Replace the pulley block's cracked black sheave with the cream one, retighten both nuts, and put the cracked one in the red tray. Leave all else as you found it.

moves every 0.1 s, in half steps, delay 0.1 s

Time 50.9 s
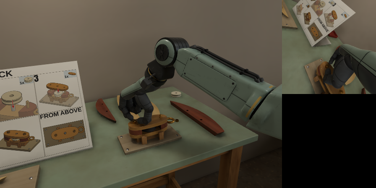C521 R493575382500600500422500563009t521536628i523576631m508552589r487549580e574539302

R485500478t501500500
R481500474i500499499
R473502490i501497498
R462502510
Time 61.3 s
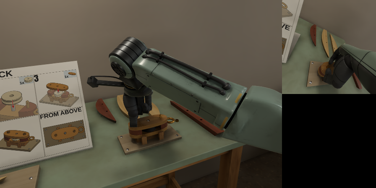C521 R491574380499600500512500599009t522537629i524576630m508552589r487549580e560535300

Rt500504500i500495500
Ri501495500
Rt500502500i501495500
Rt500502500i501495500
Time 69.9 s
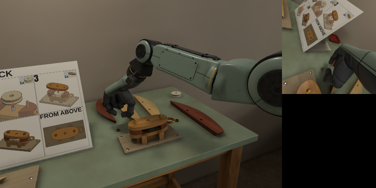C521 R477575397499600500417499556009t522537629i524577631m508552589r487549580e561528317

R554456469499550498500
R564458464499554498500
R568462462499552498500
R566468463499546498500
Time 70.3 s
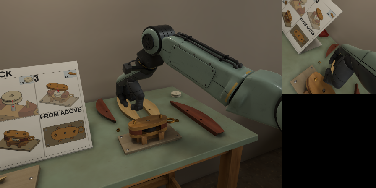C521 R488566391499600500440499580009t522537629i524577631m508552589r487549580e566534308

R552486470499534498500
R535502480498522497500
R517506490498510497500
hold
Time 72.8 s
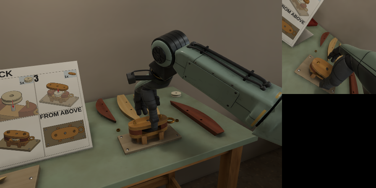C521 R500572384500600500465500594085t519503649i530608650m508604650r487549580e572540299

Rt500505500i500497500
Rt500502500i500498500
Rt500507500i500495500m500498500r500500498
Rt500501500i500498500r500499500
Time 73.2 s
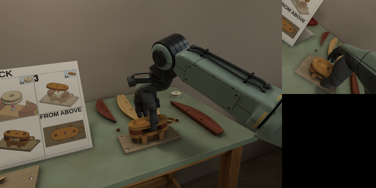C521 R500573384500600500465500594075t519508649i530603650m508602650r487549580e573540298

Rt500504500i500496500m500495500
Rt500504500i500495500m500495500r500500501
Rm500495500
Rt500504500i500495500m500495500
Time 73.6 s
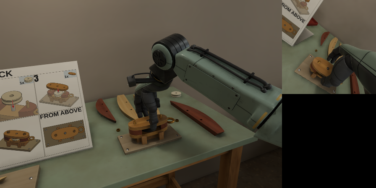C521 R500573384500600500465500594066t519512649i530598650m508597650r487548580e573540298

Rt500504500i500495500m500495500
Rt500504500i501495500m500495500
Rt500504500i501495500m500495500
Rt500501500i500499500m500499500
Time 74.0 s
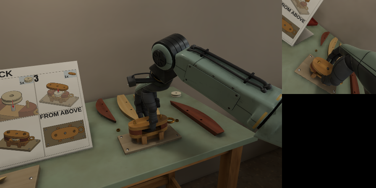C521 R500573384500600500465500594056t520517649i531592650m508592650r487548580e573540298

Rt500507499i499498500m500497499r500500498
Rt501513498i499495499m500495498r500500496
R500496500t501516498i499493499m500493498
R500492500t501516498i500491499m500491498r500500496
R500484500r500500497
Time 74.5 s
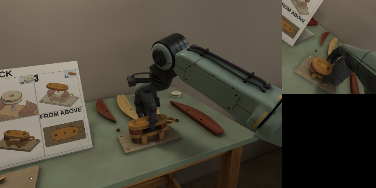C521 R500573384500600500465500594053t520519648i531591650m508591650r487549576e573540298

R500480500r500500497
R500476500i499492499r500501497
R500474500
R500474500r500501497
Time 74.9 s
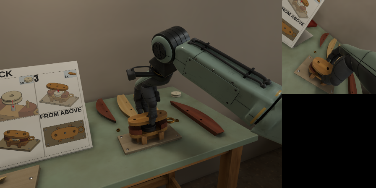C521 R500569384500600500465500594053t520519649i531590650m508591650r487549572e572540299

R500478500
R500488500r500501497
R500496500
hold
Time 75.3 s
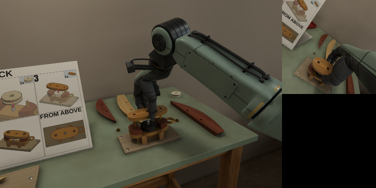C521 R500565384500600500465500594053t520519649i531590650m508591650r487550568e571539300

Rr500501499
R498498497
R486484487
R470470476
R445480455
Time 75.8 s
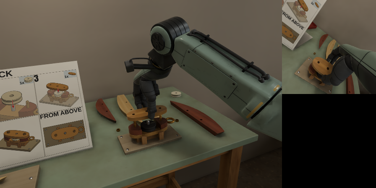C521 R499564383500600500465500594053t520519649i531590650m508591650r487551568e570539300

R423500438500502500500
R413518427
R410528427
R414538429
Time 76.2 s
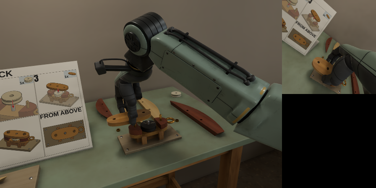C521 R484563370500600500466500594053t520519649i531590650m508590650r487551568e563537297

R419546433500502500500
R432560444
R448570456
R469568474
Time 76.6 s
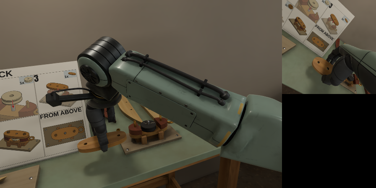C521 R466574356501600500467500594053t520519649i531590650m508590650r487551568e555535292

R489556488
R499542498
R503530501
R502514499
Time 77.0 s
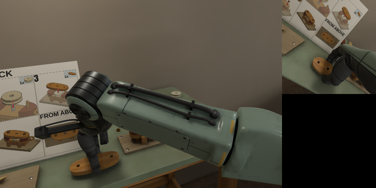C521 R462586352501600500467500594053t520519649i531590650m508590650r487551568e554535291

R500504500
hold
hold
Rt501512499i499494499m500494499
Rt500504500i500498500m500498500
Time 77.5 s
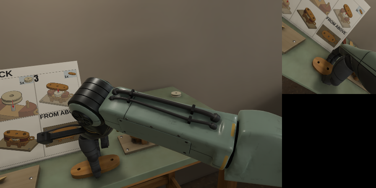C521 R462588352500600500467500594053t520519649i531590650m508590650r487551568e555535291

Rt500499500i500501500m500501500
hold
Ri500501500m500501500
Rt500499500i500501500m500501500
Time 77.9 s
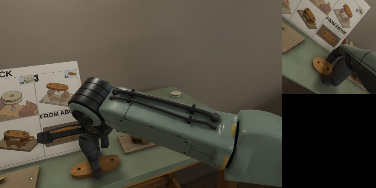C521 R462588352500600500467500594056t520517649i531592650m508592650r487551568e555535291

Rt500497500i500503500m500503500
Rt500493500i500507500m500507500r500499503
Rt500493500i500509500m500509500r500497507
Rt500496500r500497508
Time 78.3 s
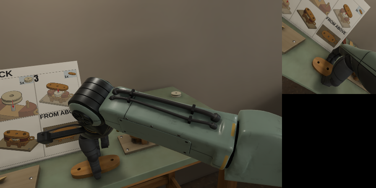C521 R462588352500600500467500594066t519512649i531597650m508597650r487551569e555535291

Rt500499500r500498507
Rt500501500r500500505
hold
Rr500500502
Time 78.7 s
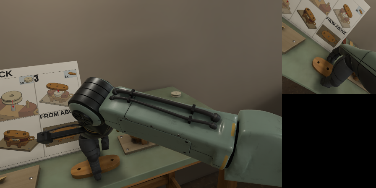C521 R462588352500600500467500594073t519510649i531602650m509602650r487548578e555535291

R500496500
R500478500r500500501
R504458502
R517442513
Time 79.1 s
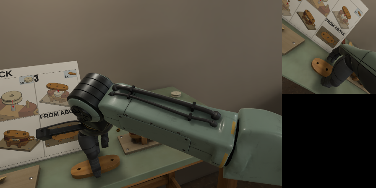C521 R462585352500600500467500594072t519511649i531602650m508602650r487548579e555535291

R537434529
R564436551
R583444570
R594452578499498498500
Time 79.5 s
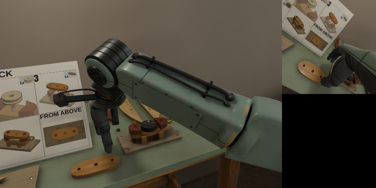C521 R472571361500600501467499594072t519511649i531602650m508602650r487548580e558536293

R595456579
R594466578500498500500
R586482571
R564508551
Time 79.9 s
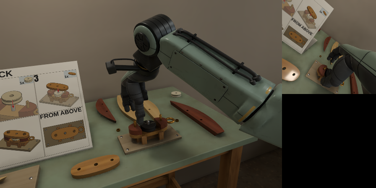C521 R493563378499600500465500594072t519511649i531602650m508602650r487548580e567538298

R536532530
R514548513
R504550502
R500546500
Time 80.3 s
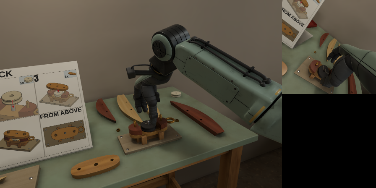C521 R500570384500600500465500594072t519511649i531602650m508602650r487548580e572539299

R500542500
R502526499
R501508497500500500500
R499500498
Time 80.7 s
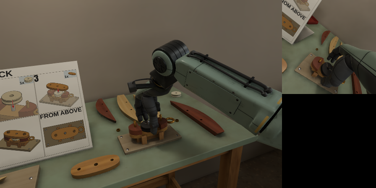C521 R500577384500600500465500594072t519511649i531602650m508602650r487548580e573540298

hold
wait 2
Rt500503500i500497500m500496500
Rt500505500i500495500m500495500
Rm500495500
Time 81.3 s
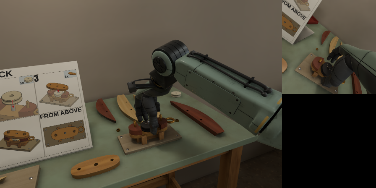C521 R500577384500600500465500594069t519512649i531600650m508600650r487548580e573540297

Rt500504500i500495500m500495500
Rt500504500i500495500m500495500
Rt500504500i500495500m500495500
Rt500504500i500495500m500495500
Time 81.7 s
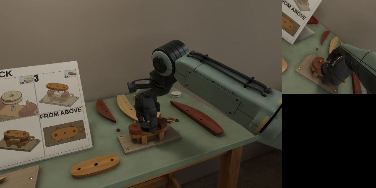C521 R500577384500600500465500594057t520517649i531594650m508594650r487548580e573540298

Rt500504500i500495500m500495500
Rt500504500i500494500m500495500
Rt500504500i500494500m500494500
Rt500499500i500494500m500499500
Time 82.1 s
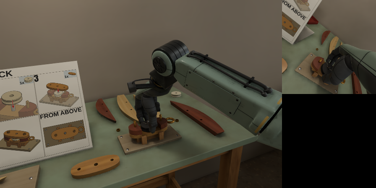C521 R500577384500600500465500594048t520521649i531587650m508588650r487548580e573540298

Rt500503499i500499499m500498499
Rt500509499i499497499m500496499r500500498
Rt501516498i499495499m499493498r500500496
Rt501516498i499493499
